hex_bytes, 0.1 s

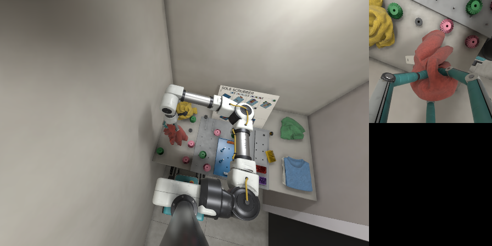R -76 885 356, 0 100 0, -34 0 -94, 6, tips 0 -5 199, 9 5 200, -10 6 200. Base. Camera 1920, 0 92 40, 100 0 0

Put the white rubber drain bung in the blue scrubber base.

82084B81F800800800BD4800800800800800800800800800800800800
